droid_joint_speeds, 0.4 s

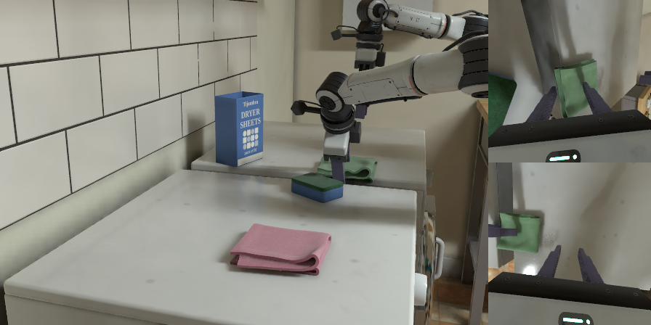R joints 94 32 -81 66 -93 99 34, 589 -240 115, 5 0 -100, 0 -100 0, 44. L joints 90 13 -108 50 -42 57 21, 605 -24 14, 0 -62 -79, 0 -79 62, 67. Torso joints 321. Camera 458 1161 358, 30 -92 -27, -95 -31 0

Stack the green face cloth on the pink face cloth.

[0.00, 0.00, 0.00, 0.00, 0.00, 0.00, 0.00, 0.66, 0.00, 0.01, 0.00, 0.01, 0.00, 0.00, 0.00, 0.87, 0.000]
